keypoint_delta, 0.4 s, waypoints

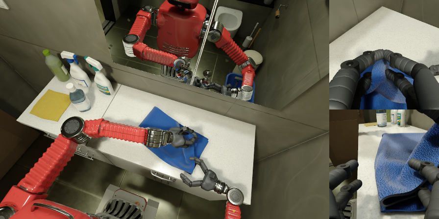R 157 872 156, -83 20 52, 54 3 84, 78, tips 18 -48 147, 18 46 147, -18 46 147, -18 -47 147. L 175 789 289, 80 56 22, 26 -1 -96, 0, tips 19 4 147, 18 -6 148, -18 -8 147, -18 8 148. Camera 922, 4 87 49, 100 -5 0

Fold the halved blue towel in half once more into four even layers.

R502500494507500511493500490t500506500i500492500m500492500r500508500 L501500500t500475484i500540471m500540473r500462474
